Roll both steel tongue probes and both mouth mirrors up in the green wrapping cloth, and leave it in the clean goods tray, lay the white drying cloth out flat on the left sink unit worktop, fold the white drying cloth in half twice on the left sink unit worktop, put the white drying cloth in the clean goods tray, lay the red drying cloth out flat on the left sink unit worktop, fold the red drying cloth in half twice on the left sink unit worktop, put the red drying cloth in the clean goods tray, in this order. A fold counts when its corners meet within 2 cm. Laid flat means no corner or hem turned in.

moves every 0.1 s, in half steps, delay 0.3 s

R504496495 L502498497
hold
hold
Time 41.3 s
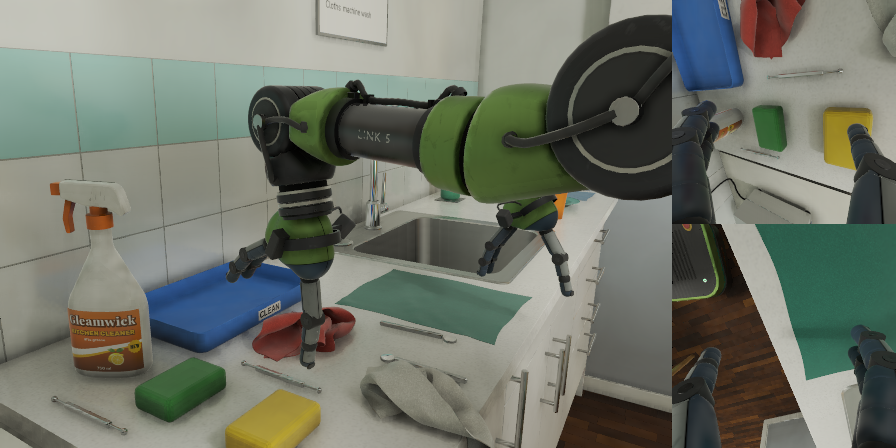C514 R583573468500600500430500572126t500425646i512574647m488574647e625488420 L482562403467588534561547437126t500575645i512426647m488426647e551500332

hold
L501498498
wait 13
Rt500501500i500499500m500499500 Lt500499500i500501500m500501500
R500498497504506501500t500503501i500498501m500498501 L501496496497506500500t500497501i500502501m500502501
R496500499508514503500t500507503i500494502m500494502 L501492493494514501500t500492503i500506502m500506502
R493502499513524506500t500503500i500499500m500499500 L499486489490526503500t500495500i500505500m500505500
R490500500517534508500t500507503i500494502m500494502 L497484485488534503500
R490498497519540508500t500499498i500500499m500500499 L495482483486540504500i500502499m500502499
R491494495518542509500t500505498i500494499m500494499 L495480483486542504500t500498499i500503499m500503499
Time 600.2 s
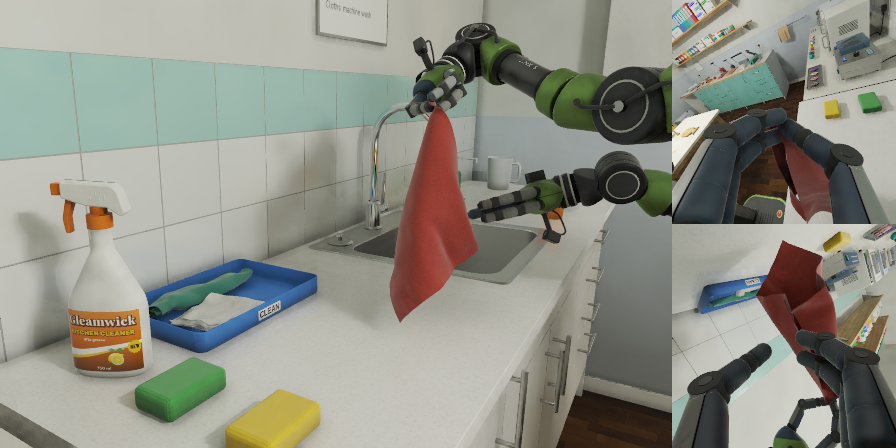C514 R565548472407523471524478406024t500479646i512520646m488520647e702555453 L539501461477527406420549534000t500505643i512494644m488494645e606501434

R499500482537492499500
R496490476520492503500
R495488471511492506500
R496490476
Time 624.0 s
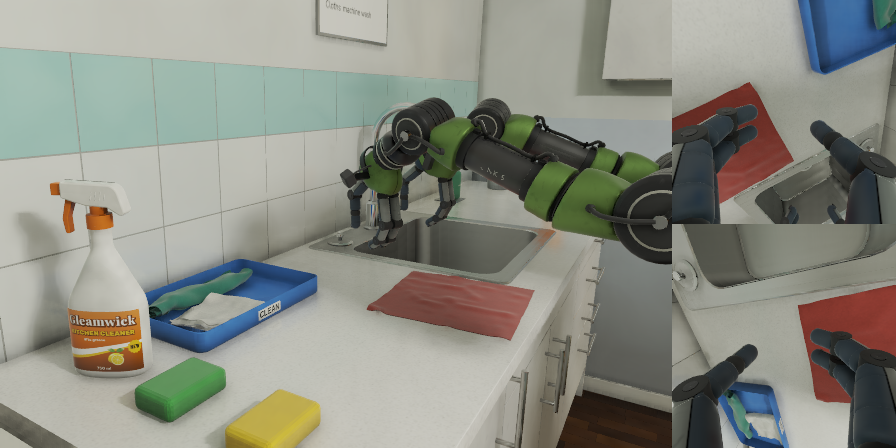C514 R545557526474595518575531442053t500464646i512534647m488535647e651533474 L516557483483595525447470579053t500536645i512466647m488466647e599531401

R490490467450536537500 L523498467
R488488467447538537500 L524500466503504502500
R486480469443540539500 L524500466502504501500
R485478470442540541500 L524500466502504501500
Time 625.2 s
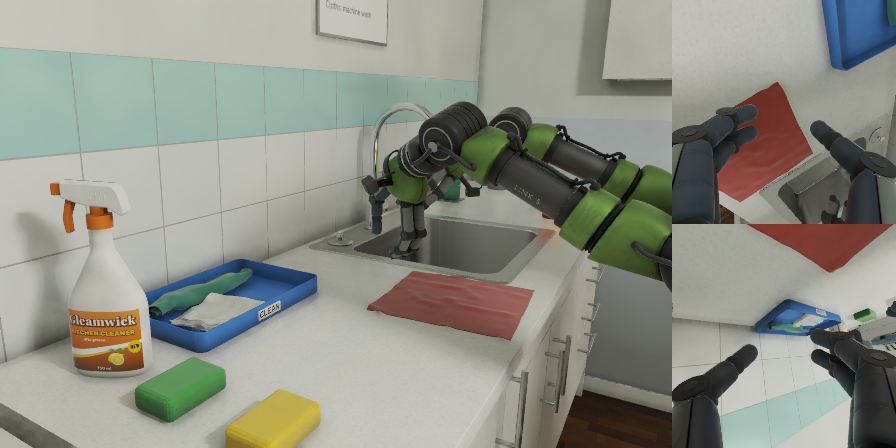C514 R538547513419555480512483402053t500464646i512534647m488535647e661540473 L525558469483594530452465581053t500536645i512466647m488466647e609542389

R513450523422552548500 L524500466502504501500
R521456532420552546500 L524500466502504501500
R529460538419552548500 L525502469502504501500
R535466543417554547500 L527502473502504501500
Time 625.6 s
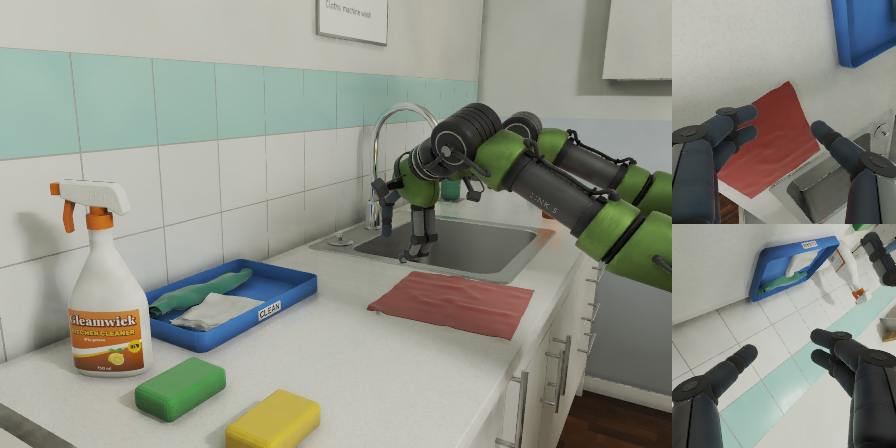C514 R537539515403524489496445417053t500464646i512534647m488535647e666543471 L529558464483593531454464582053t500536645i512466647m488466647e612545385

R542474546417554547500 L528504474
R548482548416554545500 L530506475502502501500
R556494549414554544500 L530508475
R561504546414556544500 L531508476
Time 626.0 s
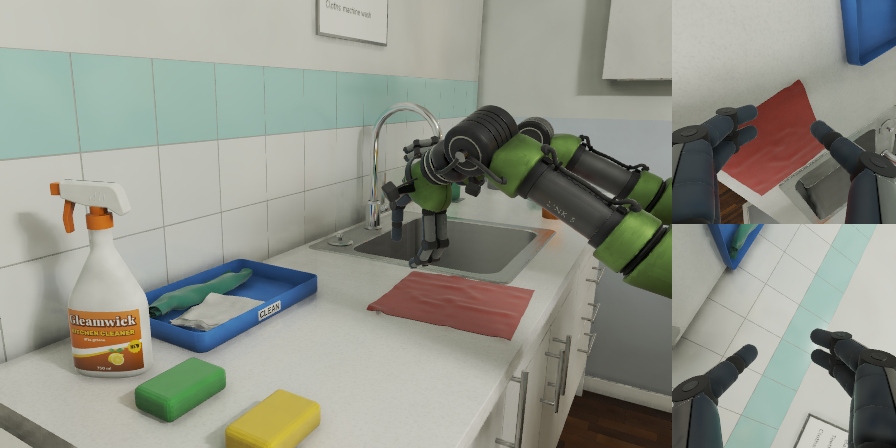C514 R541532522401498514495413452053t500464646i512534647m488535647e670546470 L533558459483593533456463582053t500536645i512466647m488466647e616548381

R566516542414556541500 L533510478
R570526537414554541500 L533512480
R572538531413554539500 L534514483
R574546525413554539500 L534514483
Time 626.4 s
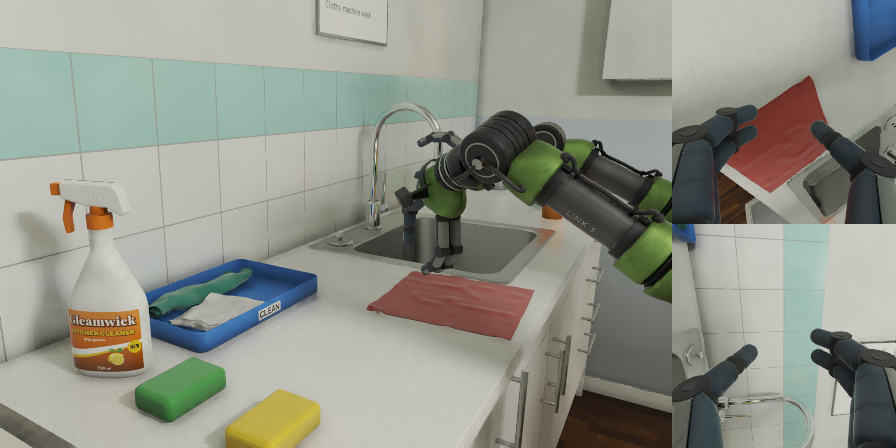C514 R550531530413488547512401496053t500464646i512534647m488535647e675548467 L537559455482593533457462582053t500536645i512466647m488466647e621550377

R574554515415554537500 L535514484500498500500
R575562505413554536500 L535514484
R573566494414552534500 L535516484
R572570486416552533500 L535516484
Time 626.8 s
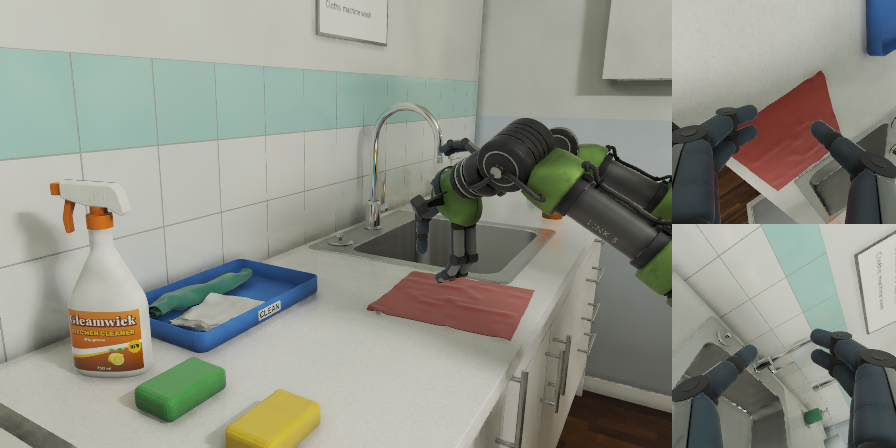C514 R562537536433501574538414535053t500464646i512534647m488535647e681550465 L542562452482593533457462582053t500536645i512466647m488466647e626552374

R570572479417552531500 L535516484
R569574473416552528500 L535514484500498500500
R567572466418552527500 L536516487
R565570460420552524500 L536516487
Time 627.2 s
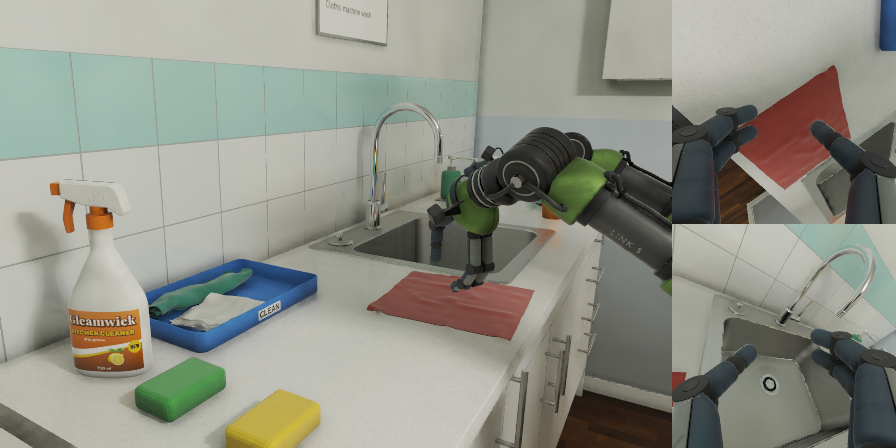C514 R574549535454528584566447553053t500464646i512534647m488535647e686552462 L548564450482593533456462582053t500536645i512466647m488466647e632554371

R558566452423550523500 L534516489498498499500
R555560447424548522500 L534516489
R550554440427548521500 L535516492498498499500
R547548438428546520500 L536518493497498498500
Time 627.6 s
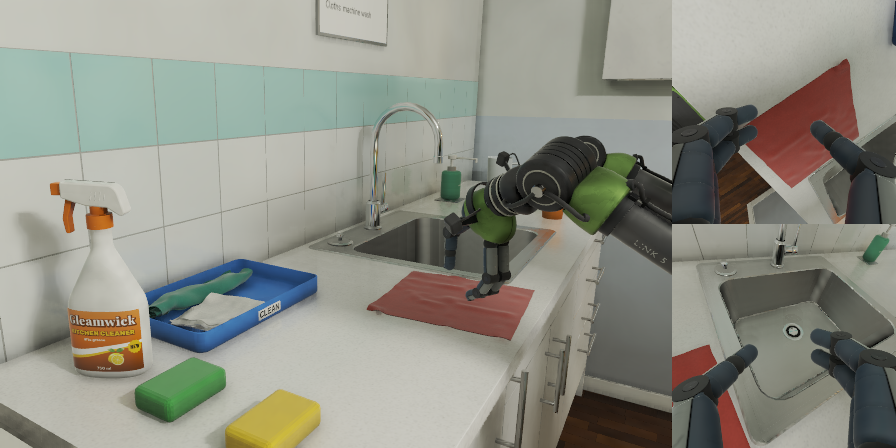C514 R585561530471560575586483547053t500464646i512534647m488535647e691554460 L553567447482593533456463581053t500536645i512466647m488466647e637555367

R541544435431544519500 L535518494
R536538435434542516500 L535520497497498498500
R532530434436540516500 L535520497495498496500
R530524437440538514500t500496500i500504500m500503500 L534520499494498498500
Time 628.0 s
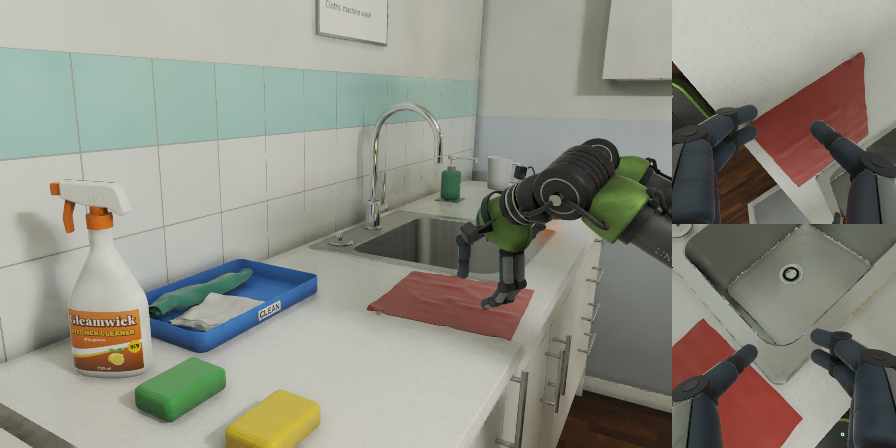C514 R593571520479583552597509524053t500464646i512534647m488535647e696555458 L559570446482593531454464581053t500536645i512466647m488466647e641555365

R526520439444536512500 L534520499494498498500
R523516445451530510500i500504500m500504500 L534520502494498498500
R523512455465520506500t500495500i500505500m500505500 L536520500494498495500
R524508466478510503500 L536520500t500504500i500496500m500496500
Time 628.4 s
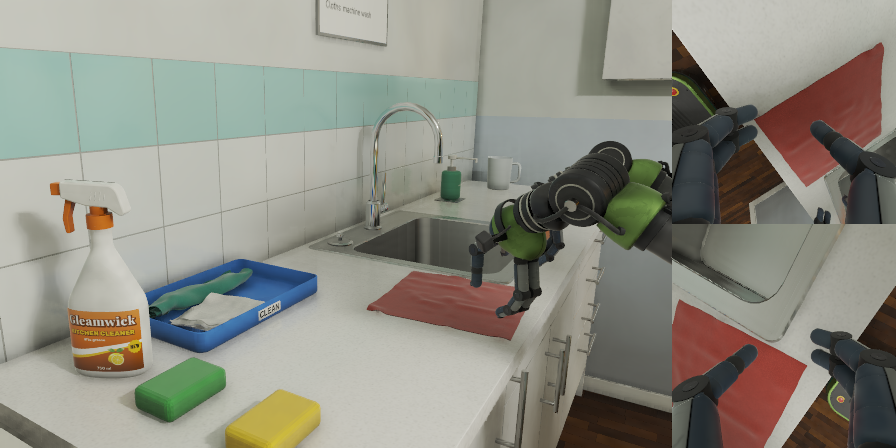C514 R598577509479595525597523497056t500463646i512536647m488536647e700555456 L564574446483594529453467582053t500536645i512466647m488466647e644556362

R523506475t500493500i500507500m500507500 L536520500494498495500t500506500i500494500m500494500
R523506477492500501500t500495500i500505500m500505500 L533520500
R522506479494498501500 L530516501495498496500t500503500
R519506479494498501500 L523514500
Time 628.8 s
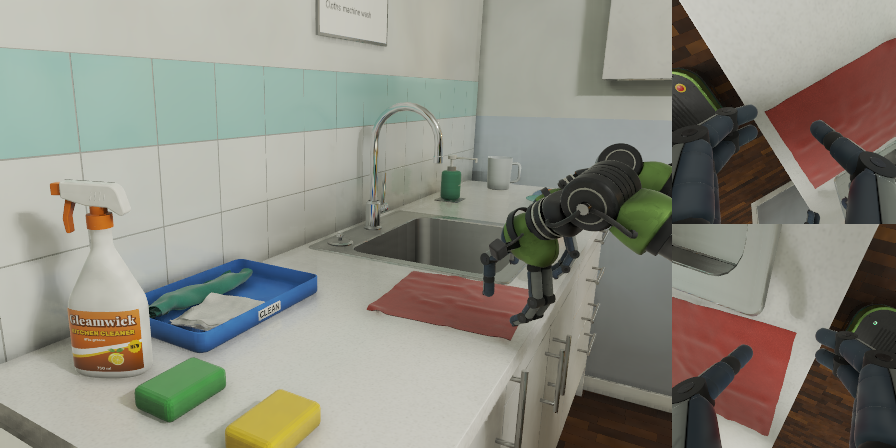C514 R602579501477597508595524481066t500458646i512541647m488541647e704556454 L570577446485596526451470582056t500537645i512464647m488464647e647556360

R514506486496498499500 L516508500497500498500
hold
hold
hold
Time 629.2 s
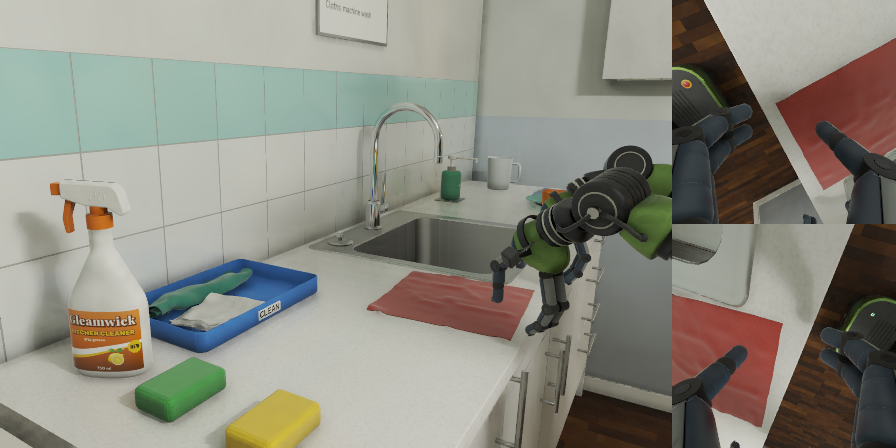C514 R605580498477597505595523481074t500454646i512545647m488545647e707556452 L574580446486596523450473582064t500541645i512460647m488460647e648556359

R501498498
hold
hold
R503506500 L501506498
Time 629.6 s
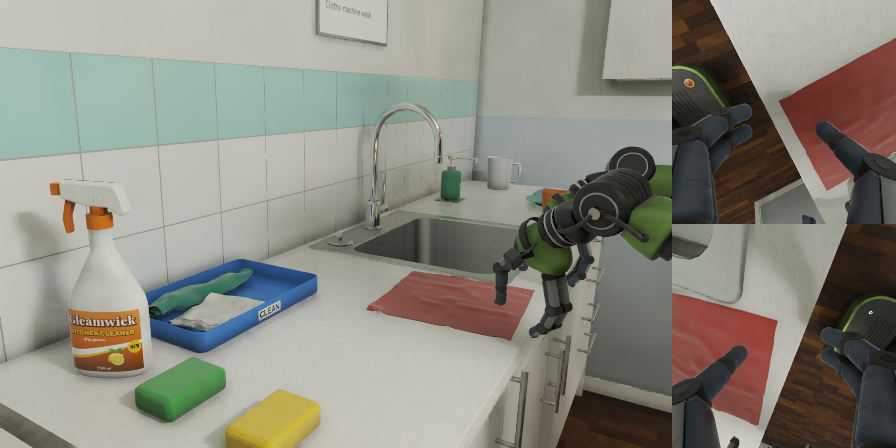C514 R605580497477597504596523481074t500454646i512545647m488545647e707556452 L575580446487597522450474583064t500541645i512460647m488460647e648556359

R502516501 L500516497502500501500
R503532502502500501500 L500532497
R503542502 L501542496
R504546501500500503500 L501546496
R504544501 L501544496
R504536501 L501536496
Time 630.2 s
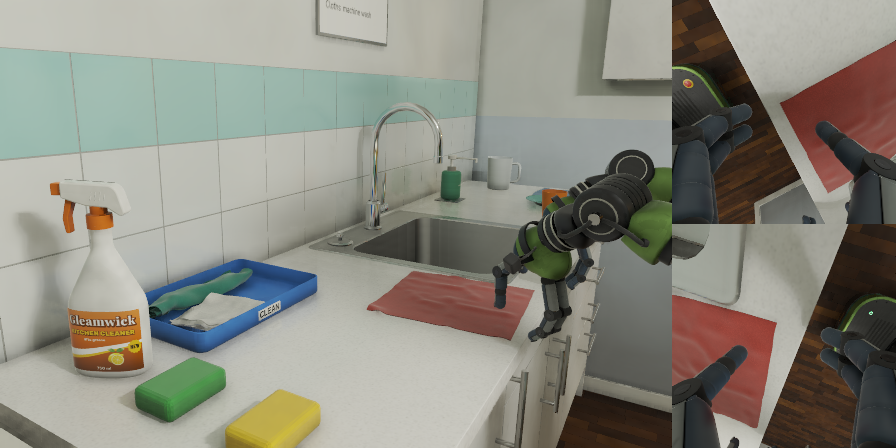C514 R605583498477597504595523481074t500454646i512545647m488545647e708556452 L574584446487596523450474583064t500541645i512460647m488460647e649556358

R502526501 L500526497
R502516501 L501516498502500501500
R501510498502500501500t500504500i500496500m500496500 L501510498t500497500i500503500m500503500
R504504495500500503500t500503500i500498500m500498500 L503506500503500502500t500496500
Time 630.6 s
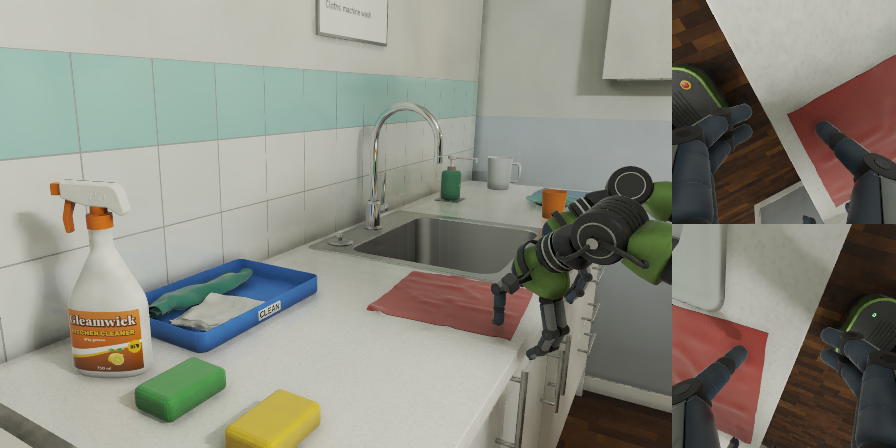C514 R606590498476597504595524481074t500454646i512545647m488545647e710556451 L574591445487596523450474583064t500541645i512460647m488460647e650556357

R503502492501500506500i500497500m500497500 L504502498503500502500t500497500i500503500m500503500
R505502491502500507500t500505500i500495500m500495500 L505502497505500504500t500498500i500501500m500501500
R504502488502500507500t500505500 L507502495505500504500t500495500i500504500m500504500
R504500488501500508500t500505500i500495500m500495500 L508502493506500505500i500505500m500505500
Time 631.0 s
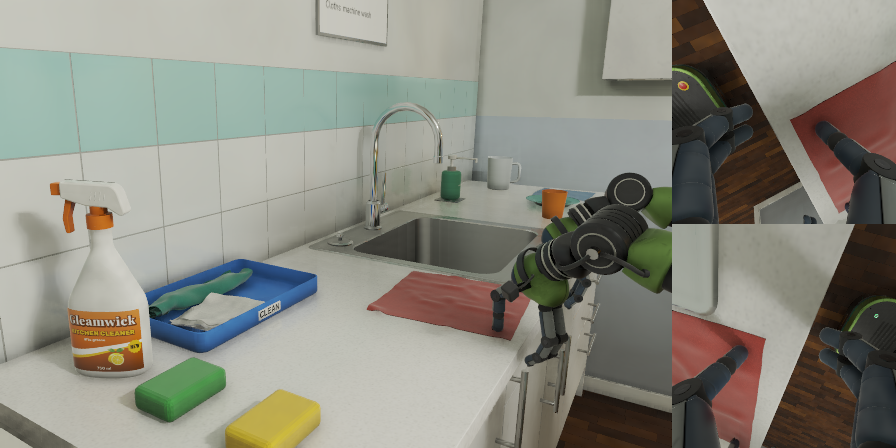C514 R606592498475597505595525481071t500455646i512543647m488543647e711556450 L574592445486596524451472582061t500540645i512462647m488462647e651555356

R506500487501500508500t500505500i500495500m500495500 L508502493506500505500t500495500i500505500m500505500
R507502488503500510500t500505500i500495500m500495500 L508502493509500505500t500495500i500505500m500505500
R507500488503500510500t500505500i500495500m500495500 L508502493509500505500t500495500i500505500m500505500
R506500489501500511500t500505500i500495500m500495500 L508502493509500505500t500495500i500505500m500505500
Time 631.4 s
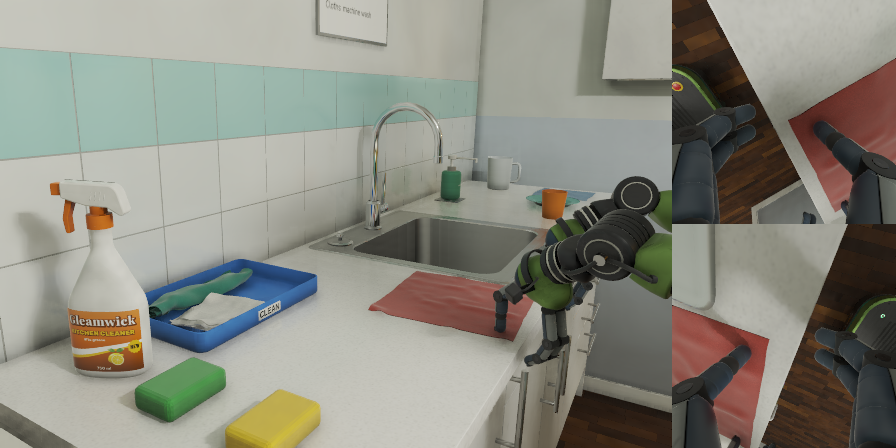C514 R606592496471596505594529482062t500459646i512538647m488538647e714555449 L575592445483595527451468581055t500537645i512465647m488466647e653555354

R506500489503500512500t500509500i500495500m500495500 L508502493508500506500t500495500i500505500m500505500
R504500488503500512500t500505500i500495500m500495500 L508502493511500506500t500495500i500505500m500505500
R506500487502500514500t500508500i500495500m500495500 L508500493509500507500t500495500i500505500m500505500
R506500487502500514500i500495500m500495500 L507500495511500506500t500495500i500505500m500505500
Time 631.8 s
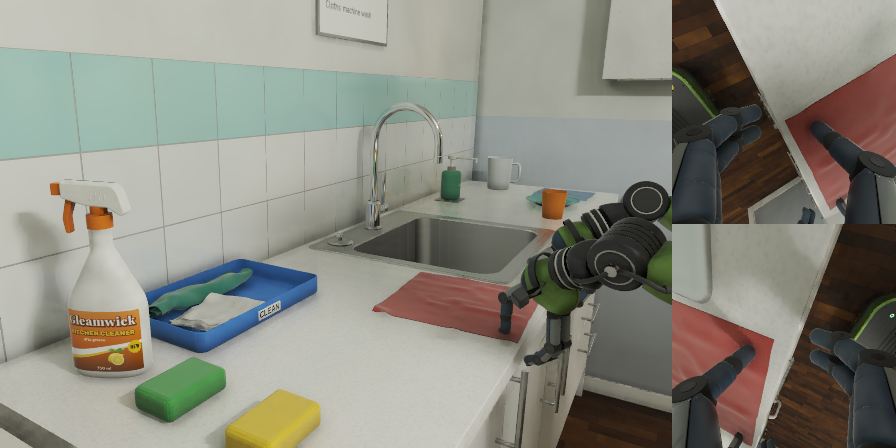C514 R607592495466594507592535482052t500463646i512533647m488533647e718555446 L576592444481593532452463580046t500534646i512471647m488471647e656555351

R506500487502500517500t500509500i500494500m500495500 L507500495512500507500t500491500i500505500m500505500
R504500488504500518500t500505500i500494500m500494500 L507500495512500507500t500495500i500505500m500505500
R506500489504500521500t500509500i500494500m500494500 L507500495514500508500t500491500i500505500m500505500
R507500488504500524500t500506500i500494500m500494500 L508500493515500510500t500494500i500505500m500505500
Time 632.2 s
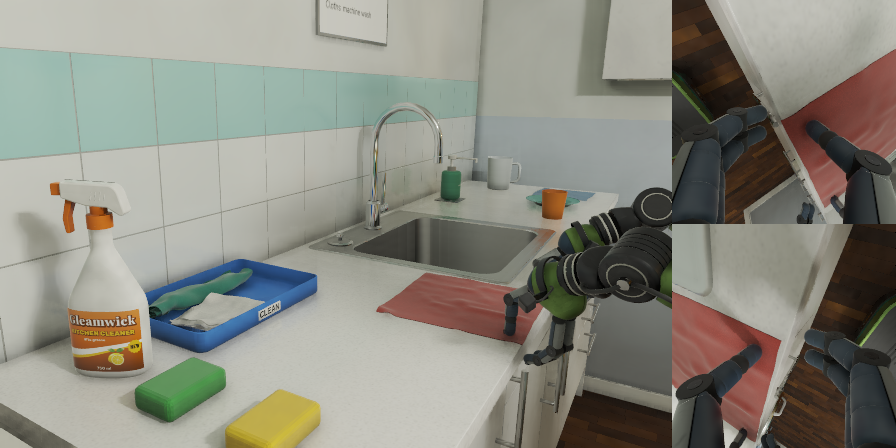C514 R607592493458591508589542482039t500471646i512527647m488527647e722554444 L577592444478590537454457577036t500529646i512476647m488476647e659554348

R506500489504500524500t500506500i500494500m500494500 L507500495515500510500t500494500
R506502492504500518500t500502499i500499499m500499499 L505502494512498507500t500498500i500501500m500501500
Rt500506498i500496499m500496499 Lt500494498i500504499m500504499
Rt500503500i500498500m500498500 L501500498t500496499i500501500m500501500
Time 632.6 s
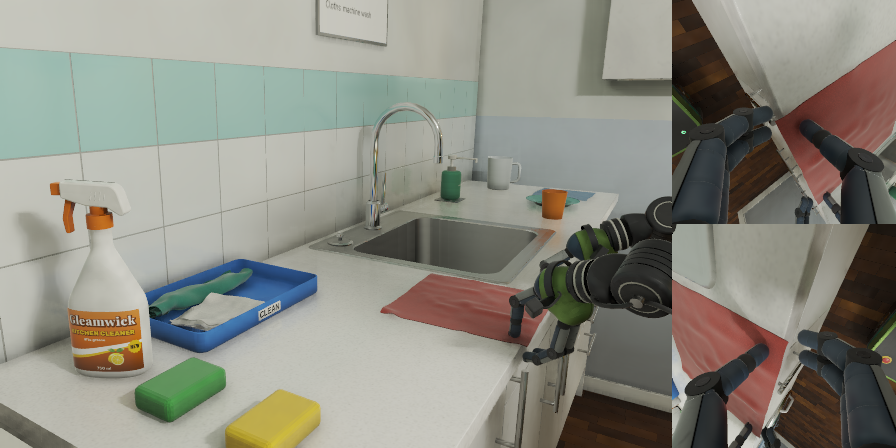C514 R607592491448585510583553484025t500478646i512520647m488521647e728553441 L577592443474586545456448573024t500523646i512482647m488482647e662553345

Rt500504499i500497500m500497500 Lt500495498i500503499m500503499
Rt500506498i500495499m500495499 Lt500494498i500504499m500504499
Rt500499500i500501500m500501500 Lt500493497i500505498m500505498
R501500498502500501500t500502500i500499500m500499500 Lt500492497i500505498m500505498
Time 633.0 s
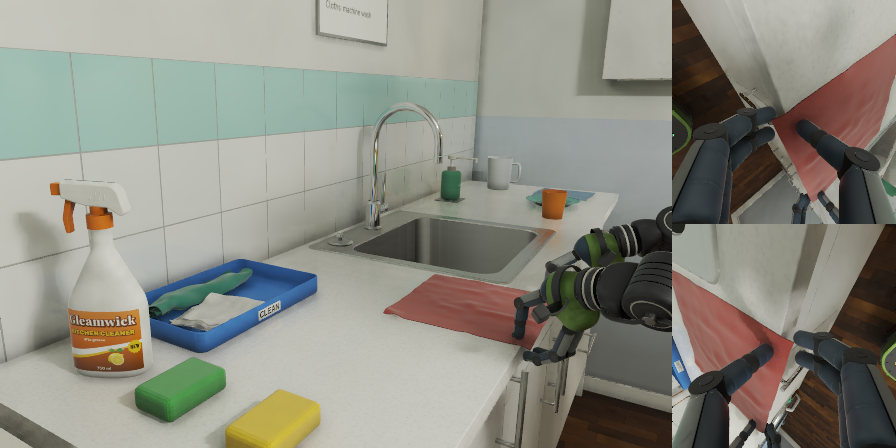C514 R608592490443581511580558484018t500482645i512517646m488517646e729553440 L578592443471583548457444571018t500520645i512484646m488484646e664553344

R502500497502500504500t500499501 L504502498502500501500t500493498i500504499m500504499
R504500495501500508500t500503499i500497499m500497499 L507502498505502504500
R504500495501500511500t500507497i500494498m500494498 L508502496508502506500t500498500i500500501m500500501
R504500495501500511500t500499500i500501500m500501500 L507502498508500506500t500499501
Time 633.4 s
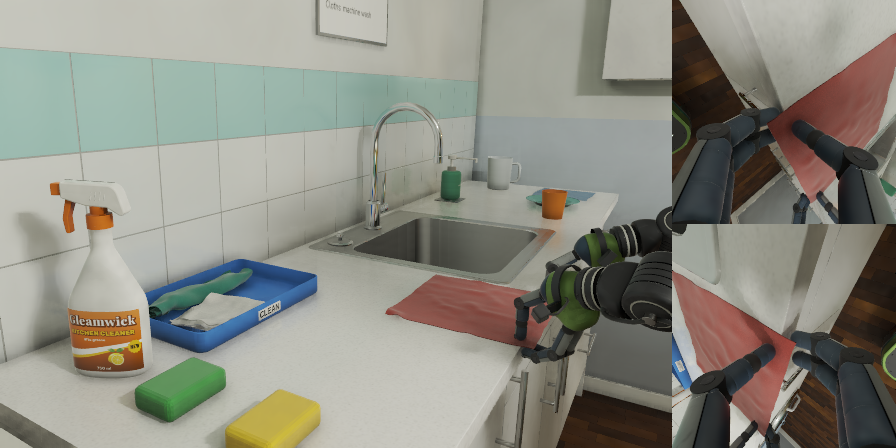C514 R608592490442581511580559485016t500483645i512516646m488516646e730552440 L578592443471583548457444571009t500515643i512489645m488489645e664553344

Rt500502500i500499500m500499500 Lt500498500i500501500
Rt500504500i500498500m500498500 L503502500t500496499m500502499
Rt500507498i500495499m500495499 Lt500495499i500503499m500503499
Rt500507498i500495499m500495499 Lt500494499i500503499m500504499
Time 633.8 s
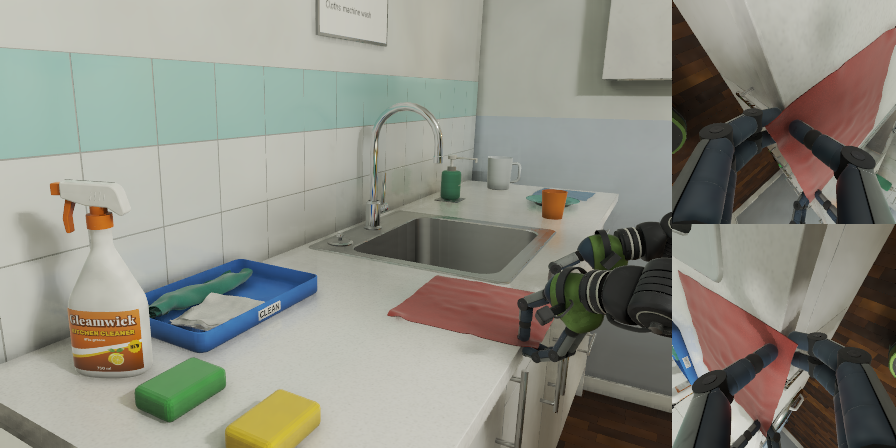C514 R608592490438578512576563485011t500485644i512513645m488513645e732552439 L578592443469580551459440569007t500514643i512489645m488490645e665552343

Rt500506498i500496499m500496499
Ri500497499m500497499
R503502500500500500500i500498500m500498500 Lt500498500i500500501m500499501
Rt500502499i500500501m500499500
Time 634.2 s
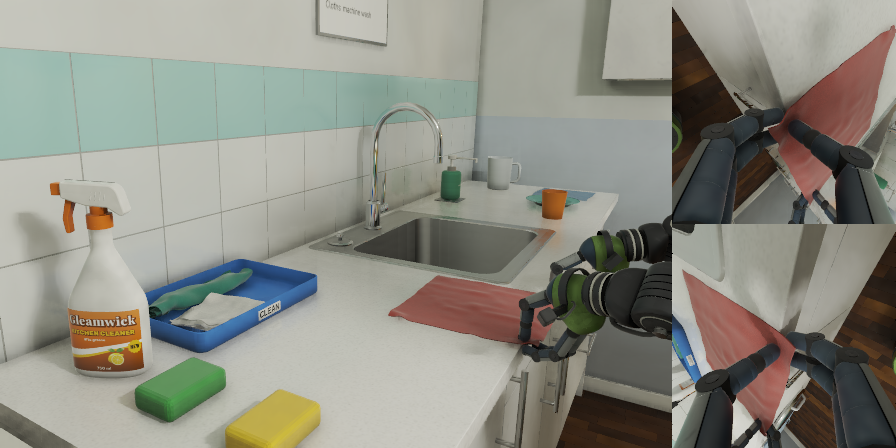C514 R608592490437577512575564485003t500489643i512509645m488509645e732552439 L578592443468579552459439568003t500512644i512492645m488493644e666552342

Rt500502500m500500501 Lt500499500
Rt500501501i500502501m500501501 Lm500499501
R500502500t500500501 Lt500499500i500499500
Rt500499501m500501501 Lt500500501m500498501
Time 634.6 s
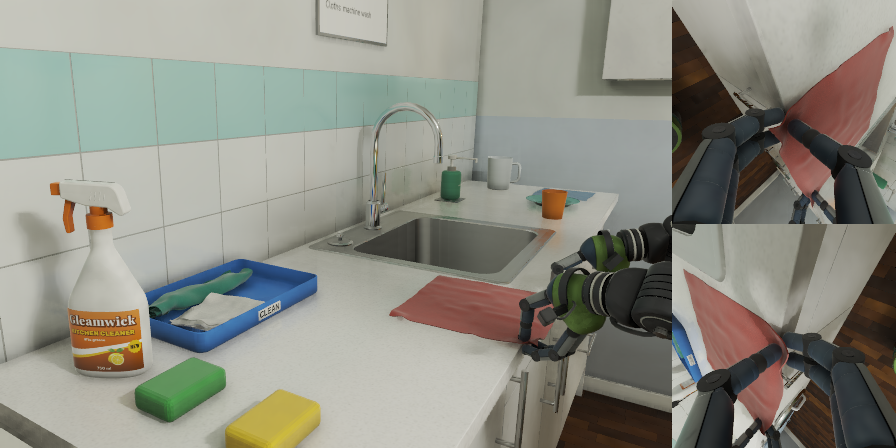C514 R608592490437577512575564485001t500489643i512507645m488508645e732552439 L578592443468579552459439568003t500512644i512491646m488492645e666552342

hold
Ri500501501
Rm500501500 Li500499501
Rt500499501
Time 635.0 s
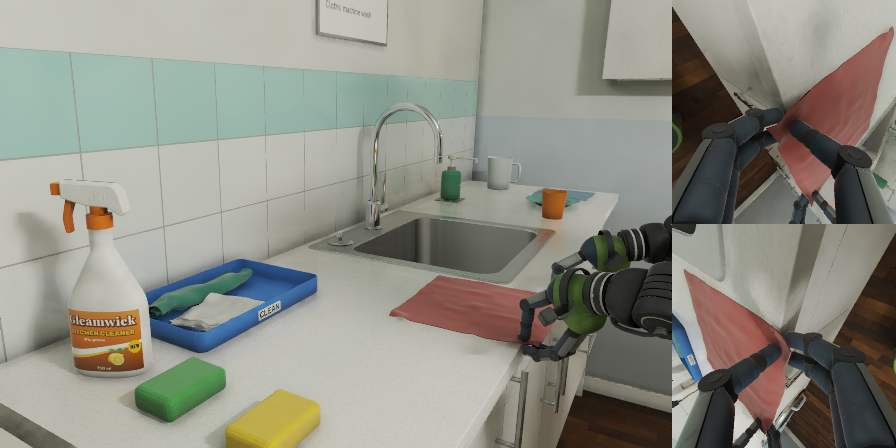C514 R609592490437577512575564485003t500489644i512509645m488509646e732552439 L579592443468579552459439568005t500513645i512491646m488491646e666552342

hold
R497496500499500492500i500501500 L500498503495502496500m500499500
R496490499498500483500t500501500 L500492503491502493500t500498500
R493484499495500473500i500498500m500499500 L498484506482502488500t500497499i500502499m500501499
R493480502493500467500t500505498i500495499m500496499 L497478508474500485500t500494497i500505498m500505498
R493478505494502469500t500508496i500492497m500493497 L493478505476498486500t500491496i500508497m500508497
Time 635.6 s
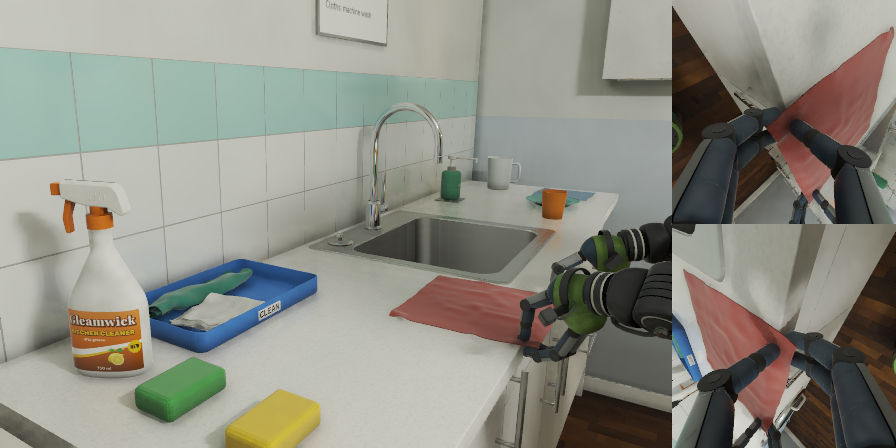C514 R608591489439578512577563485006t500487645i512510646m488510646e731552439 L579591443469580551459440569007t500514645i512490647m488490646e665553343

R495480506495502478500t500508496 L493480505t500493497
R496486505t500501502i500497501m500498501 Lt500498500i500504499m500502500
R499492502499500494500t500495502 Lt500501501i500501500
L500496500m500501500
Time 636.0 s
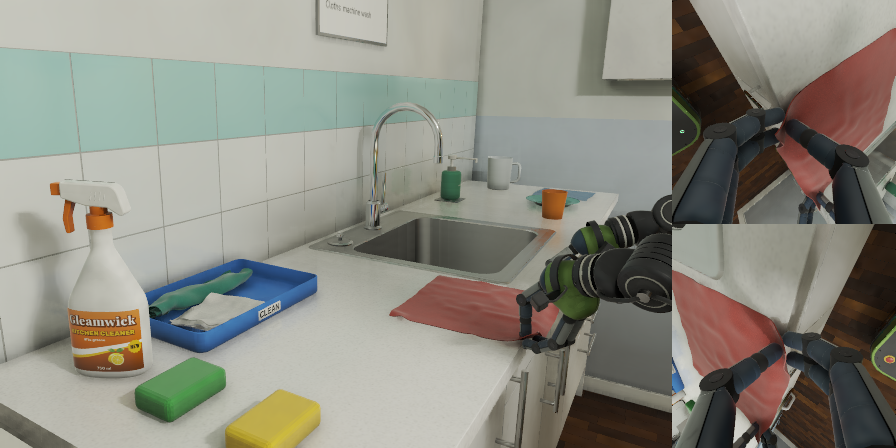C514 R607589490452587509586549483000t500491643i512506645m488507645e725554443 L578589443476588541455452575000t500507643i512492646m488494644e660554347

Ri500495500m500496501
Rm500495500 L501498498
Rm500495500
Rt500503500i500498499m500498499
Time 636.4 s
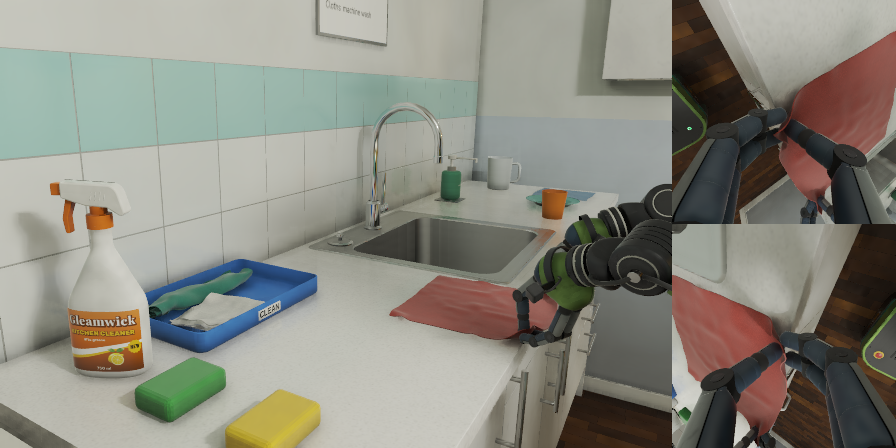C514 R607588490455589508587546483000t500488645i512504647m488506646e724554444 L578588444476589539454454576000t500508644i512494645m488494645e659554348

Rt500507498i500496498m500497498
Rt500511496i500493496m500494496
hold
hold
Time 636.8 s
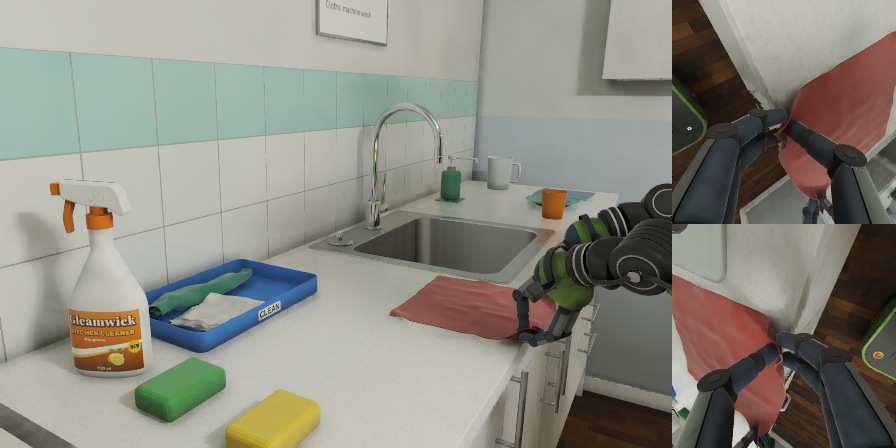C514 R607588490455589508587546483000t500488645i512501647m488502647e724554444 L578588444476589539454454576000t500508644i512494645m488494645e659554348

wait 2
R499492502500500497500 L499492502498500499500
R495484503499500494500 L495484503497500498500
R487472507499500492500 L487472507494500495500
R480464509499500489500 L481464511489500494500
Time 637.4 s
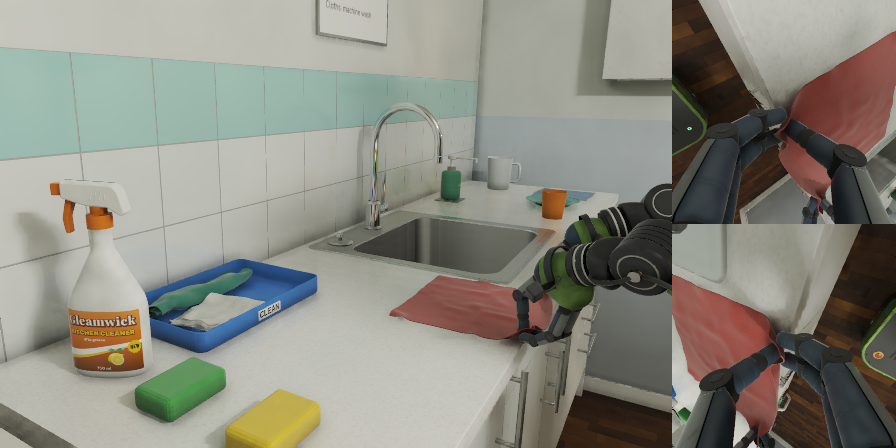C514 R607588490455589508587545483000t500489645i512501646m488502646e724554444 L578588444476589539454454576000t500508644i512494645m488494645e659554348

R474458513498502486500 L476460514488500493500
R473458515497502485500 L475460516486500492500
R472460516496502482500 L474460517485500490500
R469462516496500482500 L471460518483500489500m500501500
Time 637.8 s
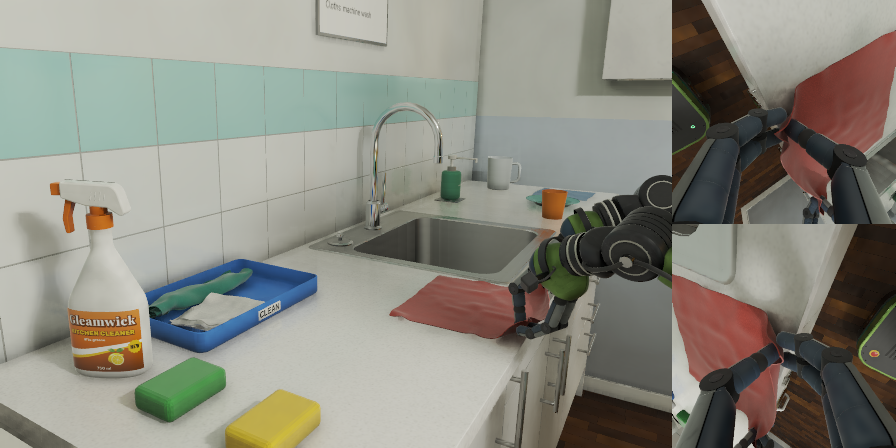C514 R605583492460591508590541483000t500489645i512501646m488502646e718555447 L575584445478591536453458578000t500508644i512494645m488494645e655555352

R468464518496500479500 L470462519482500488500
R465466518496500479500 L467466520482500488500
R461470520496500476500 L464472523482500488500
R460476522496500476500 L461476523479500488500
